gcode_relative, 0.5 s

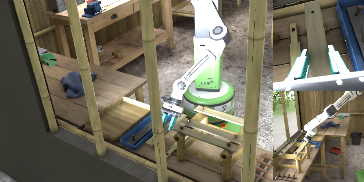R 905 -45 78, 59 -22 -77, -35 -94 0, 43. Camera 2348 442 1190, -79 -35 -50, -34 93 -11

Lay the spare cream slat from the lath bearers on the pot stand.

G91 G1 X-0.4 Y-0.1 Z18.7 A0.0 B0.0 C0.0 S33.2
